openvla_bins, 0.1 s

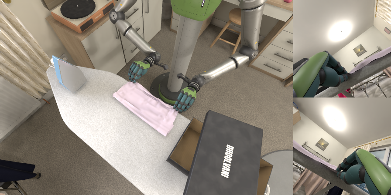R -68 -94 838, -55 84 1, -25 -15 -96, 0, tips 15 41 125, 23 51 126, 4 47 126, -12 47 122, -28 49 110. L 146 48 758, -55 84 -1, 22 16 96, 0, tips 14 -39 126, 21 -50 125, 4 -48 126, -13 -47 122, -27 -49 110. Camera 1588, -2 -46 -89

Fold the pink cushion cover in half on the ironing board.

126 126 120 135 133 125 0 128 128 128 128 128 128 128 128 128 128 128 128 128 128 128 126 127 120 136 133 124 1 128 128 128 128 128 128 128 128 128 128 128 128 128 128 128
